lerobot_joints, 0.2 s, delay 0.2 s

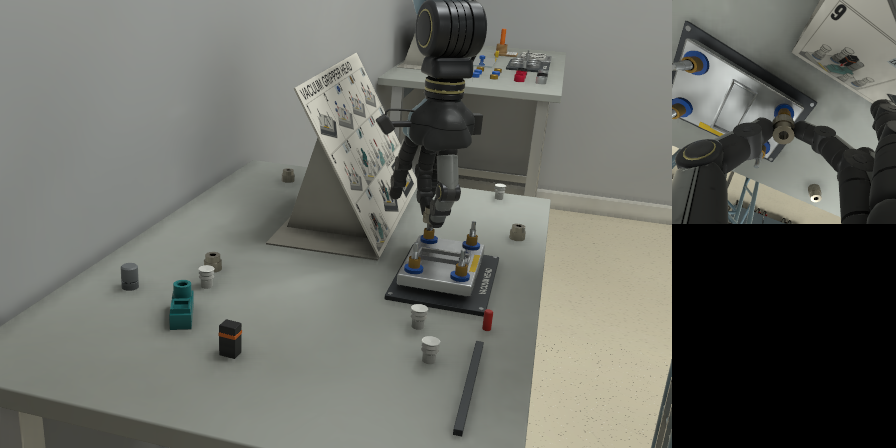R joints 24 84 22 132 34 -41 4, 363 33 90, 0 0 -100, 60 -80 0, 19, tips 0 -23 175, 30 99 175, 0 20 177, -30 99 175. Torso joints 910. Base. Camera 49 1141 488, 37 -86 -35, -91 -41 5
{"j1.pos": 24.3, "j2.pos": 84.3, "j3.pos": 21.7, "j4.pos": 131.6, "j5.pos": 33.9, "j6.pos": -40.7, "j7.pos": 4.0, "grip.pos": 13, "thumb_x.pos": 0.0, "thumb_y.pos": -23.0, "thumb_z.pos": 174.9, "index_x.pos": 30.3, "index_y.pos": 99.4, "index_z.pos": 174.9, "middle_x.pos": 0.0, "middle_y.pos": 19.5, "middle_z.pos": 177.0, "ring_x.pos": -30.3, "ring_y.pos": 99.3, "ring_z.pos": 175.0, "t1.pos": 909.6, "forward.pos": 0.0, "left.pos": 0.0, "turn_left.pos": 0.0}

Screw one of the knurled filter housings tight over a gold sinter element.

{"j1.pos": 24.3, "j2.pos": 85.5, "j3.pos": 21.3, "j4.pos": 130.5, "j5.pos": 33.3, "j6.pos": -40.7, "j7.pos": 4.1, "grip.pos": 3, "thumb_x.pos": 0.0, "thumb_y.pos": 0.2, "thumb_z.pos": 165.2, "index_x.pos": 30.3, "index_y.pos": 99.2, "index_z.pos": 175.0, "middle_x.pos": 0.0, "middle_y.pos": -14.5, "middle_z.pos": 160.0, "ring_x.pos": -30.3, "ring_y.pos": 99.1, "ring_z.pos": 175.1, "t1.pos": 909.6, "forward.pos": 0.1, "left.pos": 0.0, "turn_left.pos": 0.0}
